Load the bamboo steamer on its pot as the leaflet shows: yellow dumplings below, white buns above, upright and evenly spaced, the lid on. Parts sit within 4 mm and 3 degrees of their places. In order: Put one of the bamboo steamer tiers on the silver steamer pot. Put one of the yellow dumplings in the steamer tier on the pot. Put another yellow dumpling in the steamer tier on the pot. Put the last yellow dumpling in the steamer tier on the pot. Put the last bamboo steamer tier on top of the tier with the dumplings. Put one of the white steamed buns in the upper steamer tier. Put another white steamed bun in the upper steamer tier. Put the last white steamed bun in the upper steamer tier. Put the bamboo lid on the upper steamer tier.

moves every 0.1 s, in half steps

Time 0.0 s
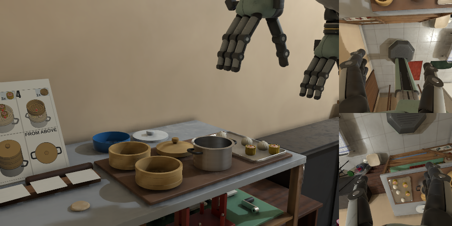C514 R605536485500600500413500450126t500425645i523574647m500574647r477574647e677454490 L542512430500600500587500550126t500576645i523426647m500426647r477426647e495433372

R501498498 L501498498
B503500501
B511499504
B522497508
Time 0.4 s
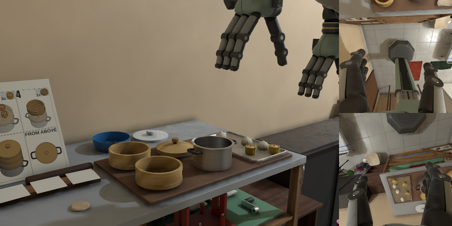C514 R604535486500600500413500450126t500425645i523574647m500574647r477574647e676454492 L541511430500600500586500550126t500576645i523426647m500426647r477426647e495433373

B532496511
B540496513
B546495516
B550494517
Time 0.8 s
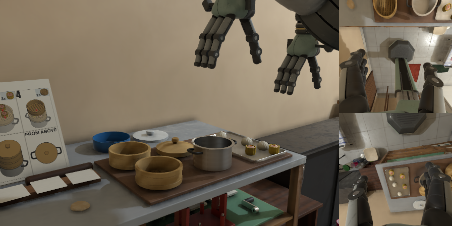C514 R590536504500600500416500446126t500425645i523574647m500574647r477574647e663454509 L530512445500600500584500554126t500576645i523426647m500426647r477426647e488433384

L502498494 B551495518
B550495517
B545495516
B540496514
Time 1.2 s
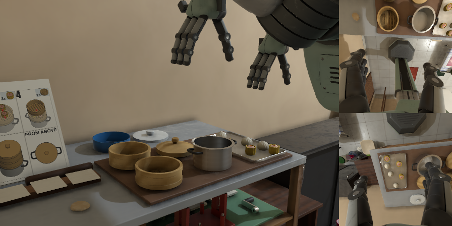C514 R574536521500600500419500442126t500425645i523574647m500574647r477574647e648454531 L517512460500600499581500558126t500576645i523426647m500426647r477426647e478433396

B533497512
B523498508
B512498504
hold
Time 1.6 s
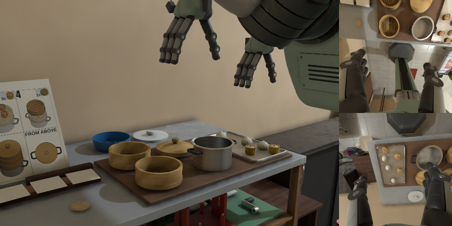C514 R568536528500600500420500440126t500425645i523574647m500574647r477574647e639454541 L512512466500600500580500560126t500576645i523426647m500426647r477426647e473433402

hold
hold
hold
hold
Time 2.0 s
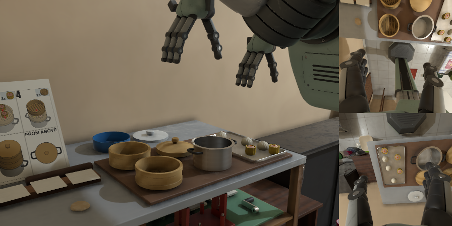C514 R568536527500600500420500440126t500425645i523574647m500574647r477574647e639454541 L513512465500600500580500560126t500576645i523426647m500426647r477426647e473433402

hold
hold
hold
hold
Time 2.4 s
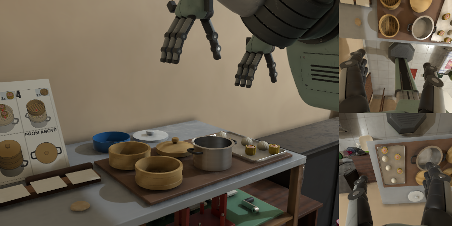C514 R568536528500600500420500440126t500425645i523574647m500574647r477574647e639454541 L512512465500600500580500560126t500576645i523426647m500426647r477426647e473433402

Lt500504498i500495498m500495498r500495498
Lt500514492i500486493m500486493r500486493
L500500500t500522484i500479487m500479487r500479487
Lt500523482i500480487m500480487r500480487
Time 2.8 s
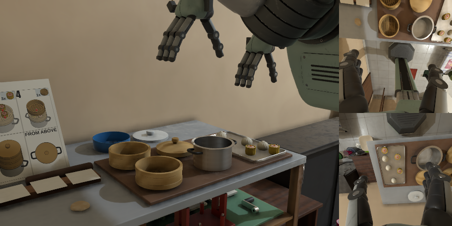C514 R568536528500600500420500440126t500425645i523574647m500574647r477574647e639454541 L512512465500600500580500560126t500588637i523412639m500412639r477412639e473433402

Lt500518485i500483487m500483487r500483487
hold
Li500494495m500494495r500494495
hold
Lt500501499
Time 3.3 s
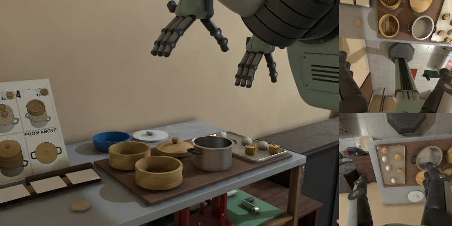C514 R568536528500600500420500440126t500425645i523574647m500574647r477574647e639454541 L512512465500600500580500560126t500602625i523399629m500399629r477399629e473433402

Ri500505498r500505498
Ri500514493r500514493
Ri500523487r500523487
hold
Ri500513491r500513491
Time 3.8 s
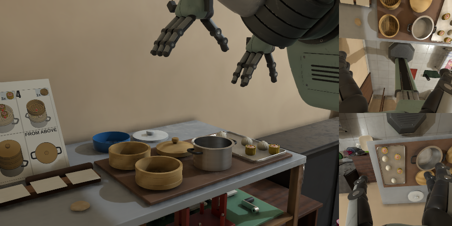C514 R568536528500600500420500440126t500425645i523589639m500574647r477589639e639454541 L512512465500600500580500560126t500602625i523399629m500399629r477399629e473433402

Ri500510492r500510492
hold
hold
R494508503496510499500t500502500m500499500e487496498 L494514500t500498502i500502501m500502501r500502501e501498501
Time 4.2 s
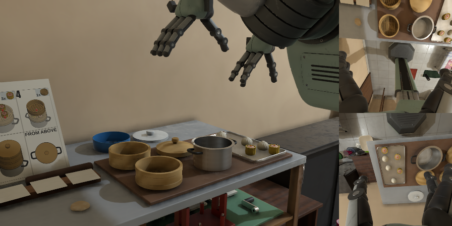C514 R568536528500600500420500440126t500424645i523602630m500574647r477602630e639454541 L512512465500600500580500560126t500602625i523399629m500399629r477399629e473433402

R486524511493522496500t500505500m500495500e477492497 L486534503500502500500t500494505i500506504m500506504r500506504e503496500
R474550519490538496500t500508500m500492500e466494497 L477562508t500491508i500510506m500510506r500510506e503500506
R464574526485550495500t500510500m500490500e458506502 L470586512500502500500t500488510i500511507m500511507r500511507e491518520
R463588533482558498500t500511500m500489500e460536511 L469602514t500488510i500512508m500512508r500512508e478540532
